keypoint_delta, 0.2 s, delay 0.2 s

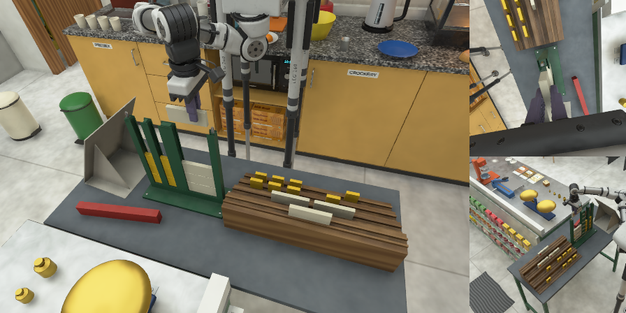R -125 436 586, 0 100 0, -32 0 -95, 11. Base. Camera 803, -4 71 70, 100 6 0

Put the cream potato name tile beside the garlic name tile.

R500511499496501489503501510
